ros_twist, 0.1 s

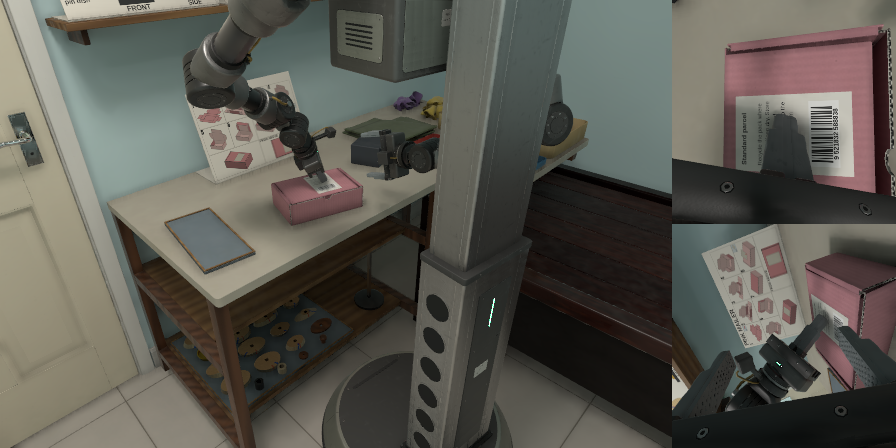R 319 -83 185, 96 8 -28, -28 5 -96, 100. L 460 -21 85, 13 -49 -86, -87 37 -33, 0. Base. Camera -575 685 676, 69 -50 -52, -60 -80 -3

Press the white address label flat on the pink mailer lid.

right_twist: {linear: {x: 0.000, y: 0.000, z: 0.000}, angular: {x: 0.00, y: 0.00, z: 0.00}}
right_gripper: {position: 0.100}
left_twist: {linear: {x: 0.000, y: 0.004, z: 0.005}, angular: {x: 0.00, y: 0.00, z: 0.00}}
left_gripper: {position: 0.000}
cmd_vel: {linear: {x: 0.000, y: 0.000}, angular: {z: 0.00}}
